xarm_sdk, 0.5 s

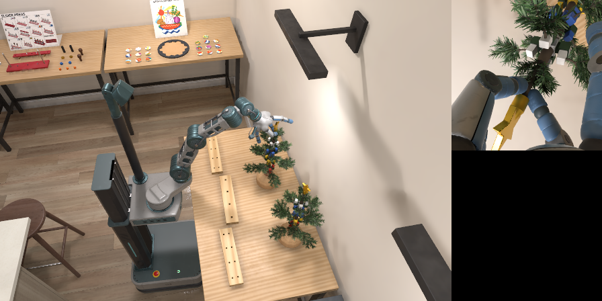R 697 114 446, 63 5 -78, -5 100 2, 3, tips 0 -11 157, 98 0 156, 0 11 157, -98 0 155. Base. Camera 340 -978 1665, 6 63 -77, 99 -11 -1
arm.set_servo_cartesian([696.7, 114.1, 446.1, 178.6, 39.1, -177.9])
arm.set_gripper_position(17)
arm.move_thumb(0.0, -11.4, 156.8)
arm.move_index(98.4, 0.0, 155.5)
arm.move_middle(0.0, 10.9, 156.9)
arm.move_ring(-98.1, 0.0, 155.1)
base.move(0.0, 0.0, 0.0)

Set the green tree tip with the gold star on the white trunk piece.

arm.set_servo_cartesian([696.5, 113.2, 445.0, 178.6, 39.1, -178.0])
arm.set_gripper_position(214)
arm.move_thumb(0.0, -35.3, 157.1)
arm.move_index(114.2, 0.0, 145.7)
arm.move_middle(0.0, 35.0, 157.4)
arm.move_ring(-113.9, 0.0, 146.9)
